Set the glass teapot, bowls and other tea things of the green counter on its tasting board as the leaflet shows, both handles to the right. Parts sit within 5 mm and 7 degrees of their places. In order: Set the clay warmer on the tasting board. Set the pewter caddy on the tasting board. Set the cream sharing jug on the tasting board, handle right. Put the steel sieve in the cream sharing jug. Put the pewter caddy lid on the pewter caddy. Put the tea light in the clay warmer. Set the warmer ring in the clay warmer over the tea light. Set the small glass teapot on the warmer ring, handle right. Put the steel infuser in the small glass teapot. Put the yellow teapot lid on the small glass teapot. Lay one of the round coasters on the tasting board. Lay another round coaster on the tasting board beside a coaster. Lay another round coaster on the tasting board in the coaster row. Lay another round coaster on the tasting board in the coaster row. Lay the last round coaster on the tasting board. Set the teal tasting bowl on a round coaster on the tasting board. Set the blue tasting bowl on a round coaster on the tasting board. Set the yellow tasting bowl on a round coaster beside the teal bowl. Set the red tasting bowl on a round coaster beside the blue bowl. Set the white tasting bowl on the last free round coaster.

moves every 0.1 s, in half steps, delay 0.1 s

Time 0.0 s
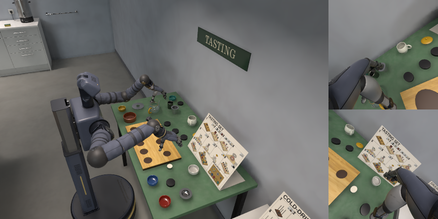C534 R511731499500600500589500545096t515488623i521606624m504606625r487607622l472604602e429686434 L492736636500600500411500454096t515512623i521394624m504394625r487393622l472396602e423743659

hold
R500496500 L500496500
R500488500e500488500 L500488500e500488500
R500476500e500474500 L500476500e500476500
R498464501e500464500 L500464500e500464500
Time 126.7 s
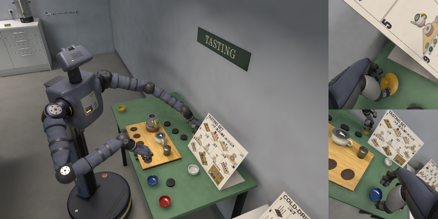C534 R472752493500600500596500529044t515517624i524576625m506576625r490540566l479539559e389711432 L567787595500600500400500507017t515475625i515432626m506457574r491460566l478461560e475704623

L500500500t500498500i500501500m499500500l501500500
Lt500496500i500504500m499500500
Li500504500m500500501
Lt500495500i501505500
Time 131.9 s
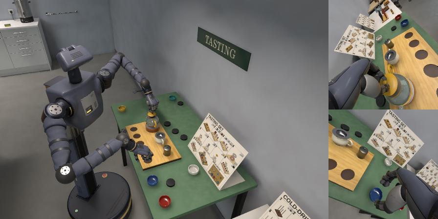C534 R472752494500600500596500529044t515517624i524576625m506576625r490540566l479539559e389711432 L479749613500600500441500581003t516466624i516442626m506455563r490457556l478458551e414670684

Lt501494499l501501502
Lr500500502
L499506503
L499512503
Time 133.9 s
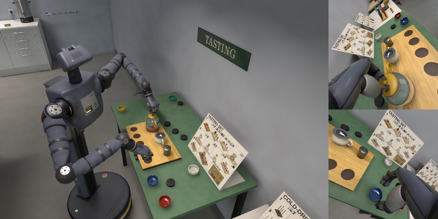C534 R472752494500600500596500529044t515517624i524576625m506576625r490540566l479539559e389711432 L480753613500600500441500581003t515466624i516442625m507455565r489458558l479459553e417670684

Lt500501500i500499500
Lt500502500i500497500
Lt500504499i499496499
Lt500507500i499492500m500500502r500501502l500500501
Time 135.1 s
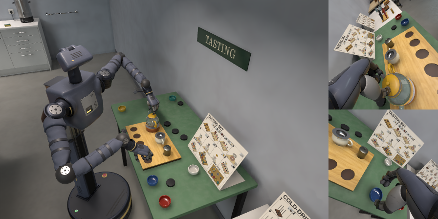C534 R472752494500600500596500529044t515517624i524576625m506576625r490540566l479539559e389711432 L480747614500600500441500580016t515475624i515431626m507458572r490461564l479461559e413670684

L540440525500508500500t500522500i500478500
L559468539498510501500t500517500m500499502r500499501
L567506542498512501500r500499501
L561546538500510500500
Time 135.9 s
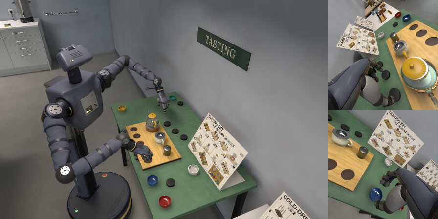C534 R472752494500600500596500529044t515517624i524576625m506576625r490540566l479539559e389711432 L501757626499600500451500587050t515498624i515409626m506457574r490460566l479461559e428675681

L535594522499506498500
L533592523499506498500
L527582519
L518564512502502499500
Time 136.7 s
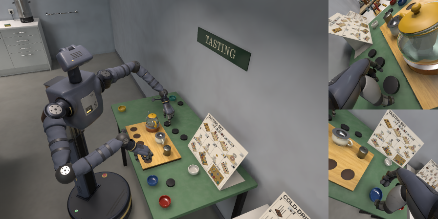C534 R472752494500600500596500529044t515517624i524576625m506576625r490540566l479539559e389711432 L509782632500600500455500590050t515498624i515409626m506457574r490460566l479461559e444683672

hold
hold
L499498498
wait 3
Li500499500m500500501
Lt500504500i502495500m499499511
Lt500509500i505491500m498490532
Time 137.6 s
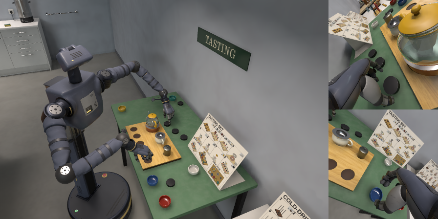C534 R472752494500600500596500529044t515517624i524576625m506576625r490540566l479539559e389711432 L509782632500600500455500590050t515498624i515409626m506457575r490460566l479461559e444682673

Lt500512499i506489499m499462546
Lt500510498i506492499m501441537
Li504494499m502456518
Lm501475501
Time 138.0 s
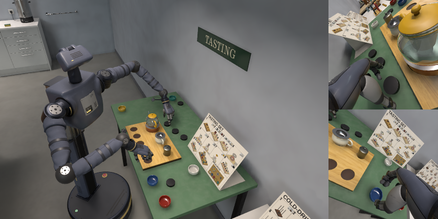C534 R472752494500600500596500529044t515517624i524576625m506576625r490540566l479539559e389711432 L509782632500600500455500590092t515510623i522396625m505411626r490460566l479461559e444682673

Lm500489499
hold
hold
hold
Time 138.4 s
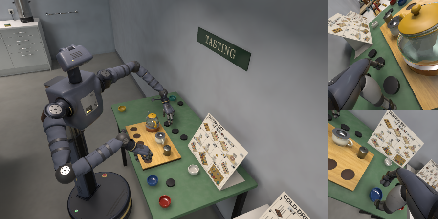C534 R472752494500600500596500529044t515517624i524576625m506576625r490540566l479539559e389711432 L509782632500600500455500590096t515512623i523396625m506394625r490460566l479461559e444682673

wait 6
L500518500t500489502i500507501m500507500
L502536499i500512501m500512500
L502542499t500491501m500512500
L502534499t500495500i501505498m500505500
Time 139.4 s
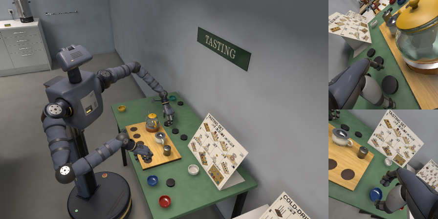C534 R472752494500600500596500529044t515517624i524576625m506576625r490540566l479539559e389711432 L509787632499600500455500590083t515503624i523406627m506403625r490460566l479461559e447685670

L498520501t500496500i501499499m500504500
L498506501m500502500
Lt500493501i500502501m500505500r500500499l500500499
Lt500497500i500501500m500501500r499500500l501500500
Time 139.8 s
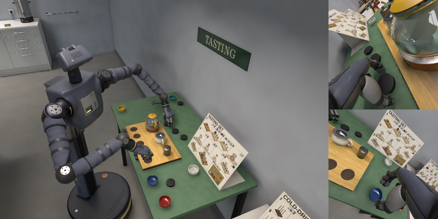C534 R472752494500600500596500529044t515517624i524576625m506576625r490540566l479539559e389711432 L509790632500600500455500589076t515498624i524407626m506408625r490460566l479461559e448687670

Lt500492500i500504500m500503500r500500499l500500499
Lt500496499i500504499m500507500r500500501l500500501
Lt500490500i500510500m500512500
Lt500489500i500511500m500512500
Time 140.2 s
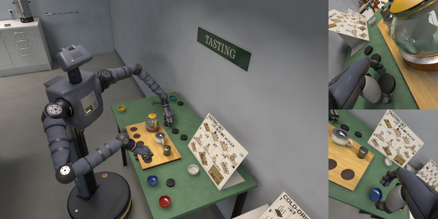C534 R472752494500600500596500529044t515517624i524576625m506576625r490540566l479539559e389711432 L509790632500600500455500590059t515489624i524414625m506417625r490460566l479461560e448687670

Li500512500m500510500
Lt500500499i500500499m500501500
Lt500493499i499500500m500504499r500500498l500500498
Lt501484498i499503500m500507498r500500497l501500497
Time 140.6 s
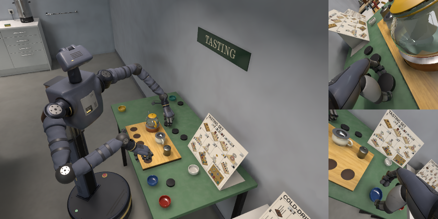C534 R472752494500600500596500529044t515517624i524576625m506576625r490540566l479539559e389711432 L509790632500600500455500590051t515486624i524420625m506421626r490460566l479461560e448687670

Lt501482498i499507500m500509498r500500497
Lt501481497i500510499m500512497r500500497l501499497
Lm500513497r500500497
L500498500r500500497l500500498
L500484500t500481496r500500497l500500498
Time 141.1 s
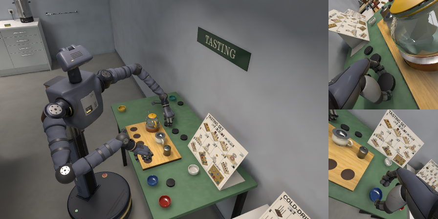C534 R472752494500600500596500529044t515517624i524576625m506576625r490540566l479539559e389711432 L509790632500600500455500590048t516484624i524421626m506421626r490460561l479460555e448687670

L500468500
L500460500m500512497r500499497l500499498
L497460499
L500474500
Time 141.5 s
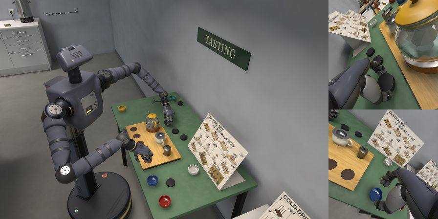C534 R472752494500600500596500529044t515517624i524576625m506576625r490540566l479539559e389711432 L509784632500600500455500590048t515485624i524422626m506421626r491460558l479459553e445683672

L500490500t501480497r499499499l500499498
hold
hold
L500474500r500499499
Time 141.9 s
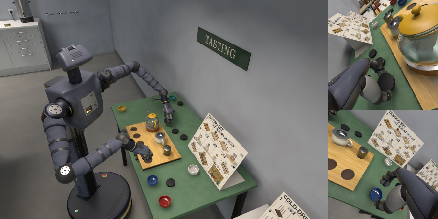C534 R472752494500600500596500529044t515517624i524576625m506576625r490540566l479539559e389711432 L509782632500600500455500589048t515485624i524422626m506421626r490459557l478458551e444683673

L500444500
L499416498
L495402493
L482400483
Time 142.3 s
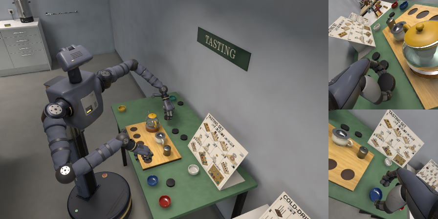C534 R472752494500600500596500529044t515517624i524576625m506576625r490540566l479539559e389711432 L509765631500600500455500589048t515485624i524422626m506421626r490458556l478458551e437678677

L468406470
L455420454
L447434440
L444454426
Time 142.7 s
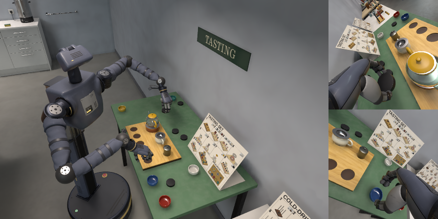C534 R472752494500600500596500529044t515517624i524576625m506576625r490540566l479539559e389711432 L502749624500600501455500589048t515485624i524422626m506421626r490458556l478458551e427674681

L444472417
L448488411t502480496i498509498r500499500
L453498407
L457514405
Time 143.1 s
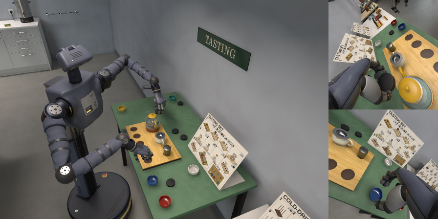C534 R472752494500600500596500529044t515517624i524576625m506576625r490540566l479539559e389711432 L490744606500600501455499590048t515485624i524422625m506421625r490457556l478458551e428673681

L458528407
L453544418
L446556431
L439568456
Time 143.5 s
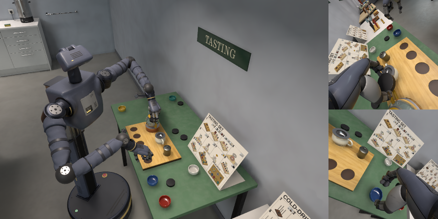C534 R472752493500600500596500529044t515517624i524576625m506576625r490540566l479539559e389711432 L480751587500600501456499590048t516485624i523422625m506421625r490457556l478458551e439678676

L433574480
L429576501
L425574513
L425570522
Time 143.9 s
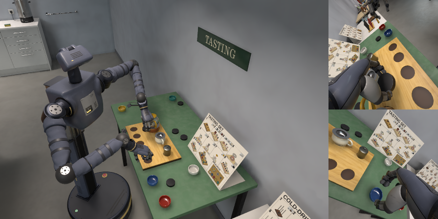C534 R472752494500600500596500529044t515517624i524576625m506576625r490540566l479539559e389711432 L465768584499600500455499589048t516485624i523422625m506421625r490457556l478458551e440682675

L428564525
L444554523
L462542518
L480524510
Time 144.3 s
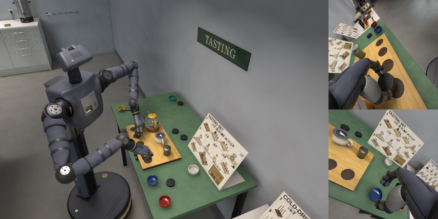C534 R472752494500600500596500529044t515517624i524576625m506576625r490540566l479539559e389711432 L451781589500600500455500589048t516485624i523422625m506421625r490457556l478458551e439685675

hold
Lt500480497i499508499
hold
L500500500
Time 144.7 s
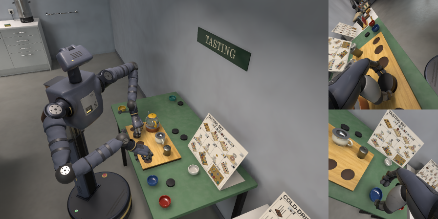C534 R472752493500600500596500529044t515517624i524576625m506576625r490540566l479539559e389711432 L450782589500600500455500590048t515485624i523422625m506421625r490457556l478458551e439685675

L500504500
L500510500
L500510500
L502508499
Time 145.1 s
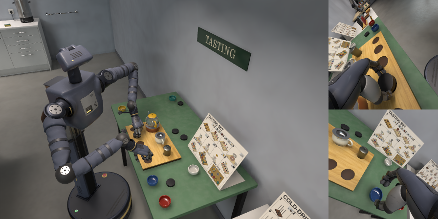C534 R472752494500600500596500529044t515517624i524576625m506576625r490540566l479539559e389711432 L450784589500600500455500590048t515485624i523422625m506421625r490457556l478458551e440686675

L502508499
L500508500
hold
hold
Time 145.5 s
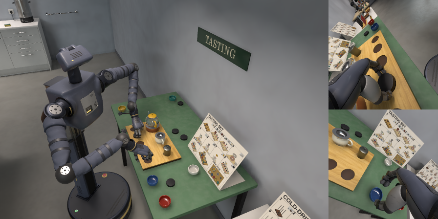C534 R472752494500600500596500529044t515517624i524576625m506576625r490540566l479539559e389711432 L450786589500600500455500589048t515485624i523422625m506421625r490457556l478458551e440687674

hold
L500498500t500490499i500504500m500506499
L500496500t499500500i500501500m500501500
L500496500t500501500i500498500m500499500
L500492500t500502500i500497500m500497500
L507478497t500503500i500496500m500496500
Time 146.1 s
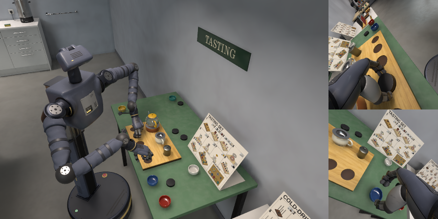C534 R472752494500600500596500529044t515517624i524576625m506576625r490540566l479539559e389711432 L450785589500600500455500590052t515487625i524420625m506420626r490457556l478458551e440687675

L519460492t500501500i500499500m500499500
L542446487t500508500i500492500m500492500r500501502l500501504
L564436482500498500500t500509500i500491500m500491500r500502506l500501503
L575428489500494500500r500501504l501502506
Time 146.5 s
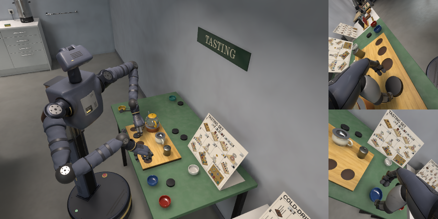C534 R472752494500600500596500529044t515517624i524576625m506576625r490540566l479539559e389711432 L457776587500600500455500589063t515492625i524414625m506414626r490458557l478459553e439682676

L575424498500490500500l500501503
L574424506500488500500r500500502l500500503
L573426514500486500500l500500502
L577432520500484500500r500500502
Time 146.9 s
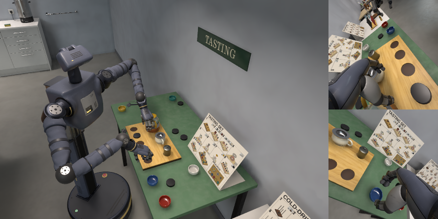C534 R472752494500600500596500529044t515517624i524576625m506576625r490540566l479539559e389711432 L473759587500600500449500586074t515498625i524409625m506409626r490459562l478460557e437678677

L583442524500482500500r500500502
L592456529498480501500r500500502l501500501
L596472534500478500500r500500502
L596496539500476500500
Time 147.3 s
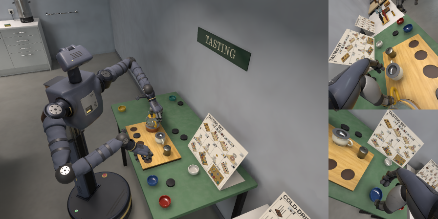C534 R472752494500600500596500529044t515517624i524576625m506576625r490540566l479539559e389711432 L492748593500600500437500578074t515498625i524409625m506409626r490459564l479460559e437677677

L594516539500476500500r500501501
L591534538500476500500r500501501
L586550536501478497500e538516478
L569570532501480497500e538516476
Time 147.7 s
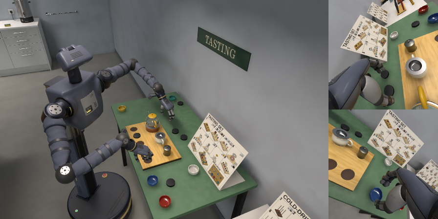C534 R472752494500600500596500529044t515517624i524576625m506576625r490540566l479539559e389711432 L512753601499600500425500566074t515498625i524409625m506409626r490460566l479460559e444680673

L556584527501484497500
L540596523500488500500
L529596518500492500500
L516582513501494497500
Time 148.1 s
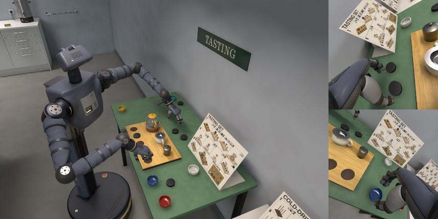C534 R472752494500600500596500529044t515517624i524576625m506576625r490540566l479539559e389711432 L523771606499600500418499557074t515498625i524409625m506409626r490460566l479460559e452687667

L505560507
L499532503
L498510501500500500500
hold
